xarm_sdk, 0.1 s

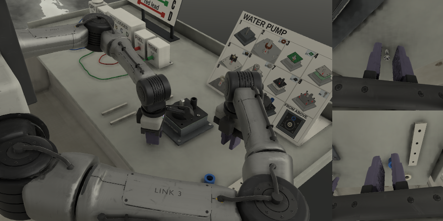R 521 -250 109, 0 0 -100, 13 -99 0, 15. L 404 -58 36, 0 0 -100, -75 -66 1, 22. Base. Camera 31 -610 687, 47 62 -64, 80 -59 1
right.set_servo_cartesian([520.8, -250.4, 109.3, 179.9, 0.3, 7.7])
right.set_gripper_position(140)
left.set_servo_cartesian([404.5, -57.6, 35.9, 179.7, 0.0, -48.7])
left.set_gripper_position(198)
base.move(0.0, 0.0, 0.0)

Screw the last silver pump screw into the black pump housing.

right.set_servo_cartesian([520.9, -250.6, 109.4, 179.9, 0.3, 7.7])
left.set_servo_cartesian([404.4, -57.3, 30.7, 179.7, -0.1, -48.7])
base.move(0.0, 0.1, 0.0)
